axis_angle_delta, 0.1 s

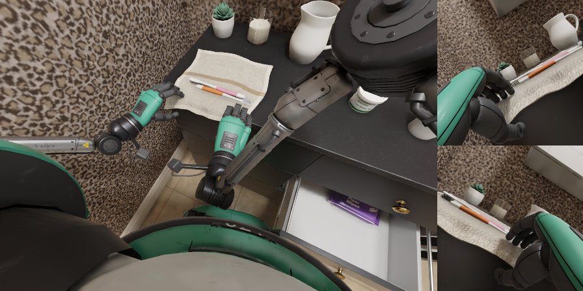R 405 66 845, 74 5 -67, 67 -10 73, 49, tips 15 14 125, 21 79 125, 4 77 126, -12 78 121, -27 79 110. L 437 243 842, 66 -35 -66, -64 19 -74, 50, tips 15 -14 125, 21 -79 125, 4 -79 126, -12 -79 122, -27 -82 109. Base. Head 14 55. Camera 132 17 1249, 42 14 -89, 24 -97 -4

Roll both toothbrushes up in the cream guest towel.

right position: 0.3 0.0 0.3; rotation: -0.23 -0.97 0.00 1.1; gripper: 3.9; thumb: 0.0 0.6 0.0; index: 0.0 -0.5 0.0; middle: 0.0 -0.6 0.0; ring: 0.0 -0.5 0.0; little: 0.0 1.2 -0.2
left position: 0.4 0.0 0.4; rotation: -0.23 -0.97 0.00 1.1; gripper: 3.9; thumb: 0.0 -0.6 0.0; index: 0.0 0.7 0.0; middle: 0.0 0.7 0.0; ring: 0.0 0.5 0.0; little: 0.0 0.5 0.0
base: 0.0 0.0 0.0
head: -0.1 -0.1
